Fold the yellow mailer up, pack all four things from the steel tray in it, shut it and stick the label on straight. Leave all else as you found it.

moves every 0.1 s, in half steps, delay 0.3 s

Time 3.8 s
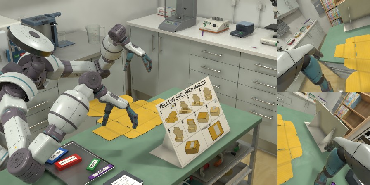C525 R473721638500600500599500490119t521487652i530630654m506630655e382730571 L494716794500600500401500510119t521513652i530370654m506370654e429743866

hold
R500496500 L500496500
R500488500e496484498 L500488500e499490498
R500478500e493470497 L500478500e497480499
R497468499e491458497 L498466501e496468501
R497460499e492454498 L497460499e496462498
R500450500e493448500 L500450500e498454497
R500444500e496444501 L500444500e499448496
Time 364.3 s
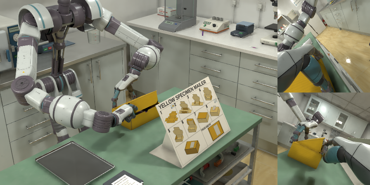C525 R484743677528581551560444557000t544596617i540636650m508550580e358696678 L476741731506599492579500561119t521513652i530373654m506371654e519707856

R500502500i501499500
hold
Lm498501500
R502502499
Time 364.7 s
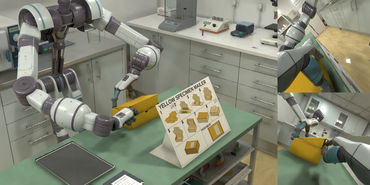C525 R484746676528581551560444557000t544596617i540635650m508550580e360696679 L476741731506599492579500561119t521513652i530373654m506371654e519707856

R509500492
R516498484 Lt499500499
R521486481
R517468482497500499500 Lm499500500
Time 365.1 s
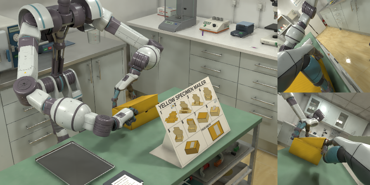C525 R485746675528581551560444557000t544596617i540636650m508550580e361696679 L476741731506599492579500561119t521513652i530373654m506371654e519707856

R506436494489506498500i499501500 Lt501500501
R488416511479510497500e425454471
R469418530473512496500e395452469 Lt501500500m501500500
R458440542475512495500e393460477
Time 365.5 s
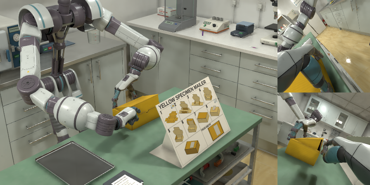C525 R488740672528583549560445558000t544596617i541635650m508550580e363694678 L477741731506599492579500562119t521513652i530373654m504371654e519707856

R468476536486508497500
R487490513
Lt500500501
hold
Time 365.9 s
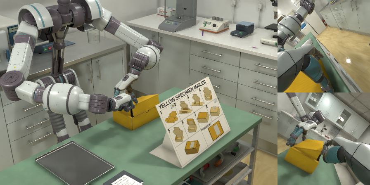C525 R482728678533589532564454561000t544596617i540636650m508550580e344686673 L476741731506599492579500562119t522513652i530373654m505371654e519708856

hold
R490508514
R484522523
R488534515
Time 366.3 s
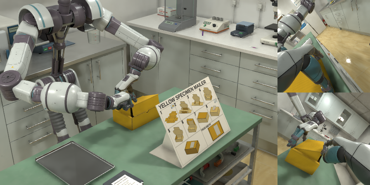C525 R482728678533588533564453561000t544596617i540636650m508550580e344686673 L477742731506599492579500562119t522513652i530373654m505371654e519707856

R502536499
R511536491
R511536491e515510504
R507536493e512508504
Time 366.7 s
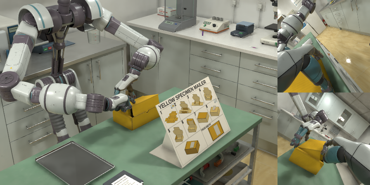C525 R480733681534588533564453561000t544596617i540637650m508550580e342689674 L476741731506599492579500562119t522513652i530373654m505371654e519707856

R506534494i499499500
R505532497
R505530497i499498500
R503522498
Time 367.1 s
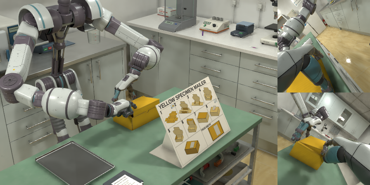C525 R482740679534588533563453561000t544596617i541637649m508550580e345691675 L476741731506599492579500562119t522513652i530373654m505371654e519707856

R503516498
R501508497i499497501
Ri498497502
Ri498496502
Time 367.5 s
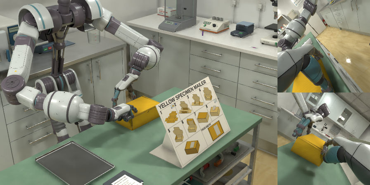C525 R482745679534588533563453561000t544596617i541638648m508550580e346693676 L476741731506599492579500562119t522513652i530373654m505371654e519707856

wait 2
R502506499
R502508499i499496502
R500508500i499496502
hold
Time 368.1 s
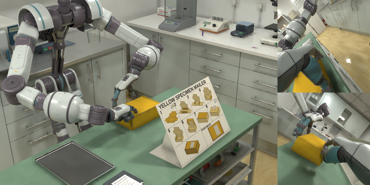C525 R482745679534588533563453561000t544596617i540637649m508550580e346694677 L476741731506599492579500562119t522513652i530373654m505371654e519707856

hold
hold
R499482498i500497501 L494488506
R498460497e491476489 L489472509
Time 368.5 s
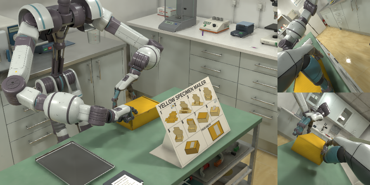C525 R482746679534588533563453561000t544596617i539636650m508550580e346694677 L476741731506599492579500562119t522513652i530373654m505371654e519707856

R486432486e480462484 L491442508
R471418474i501502499e472458483 L500418507
R454414456e460456483 L522406512
R452422453 L539412519
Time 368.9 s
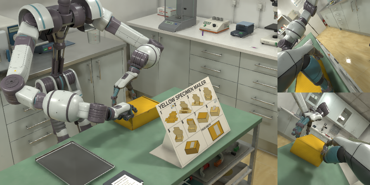C525 R482739678533588533564453561000t544596617i539633651m508550580e345690675 L475736732506599492579500562119t522513652i530373654m505371654e521705856

R467450465500500500500 L537444516
Ri500501500 L517478508
hold
hold
